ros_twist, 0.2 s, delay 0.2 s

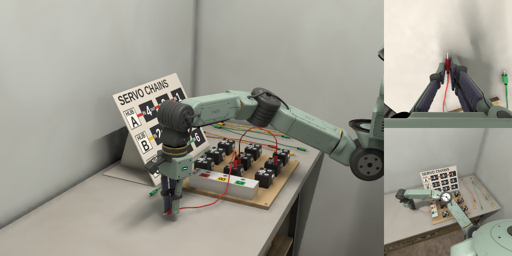R 658 454 38, 1 0 -100, 90 -44 0, 10. Base. Camera 175 1448 604, 38 -87 -30, -91 -41 3

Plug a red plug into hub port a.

twist: {linear: {x: 0.007, y: -0.021, z: 0.006}, angular: {x: 0.00, y: 0.00, z: -0.42}}
gripper: {position: 0.007}
cmd_vel: {linear: {x: 0.000, y: 0.000}, angular: {z: 0.00}}
